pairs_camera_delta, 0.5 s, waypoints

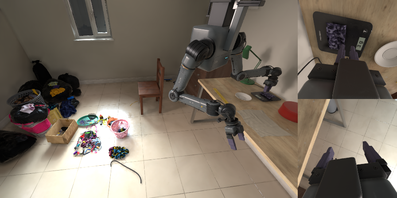R 528 260 757, 35 93 13, -80 36 -48, 94. L 1200 -87 1300, 13 79 60, -99 17 -1, 18. Base. Camera 1607, 0 -80 -60

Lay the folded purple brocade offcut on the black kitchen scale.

R: position x=+0 y=+0 z=+0 | L: position x=+2 y=-4 z=-3 rotation rx=-0.9 ry=-4.1 rz=+5.6 | base forward=+0 left=+0 turn_left=+0.0
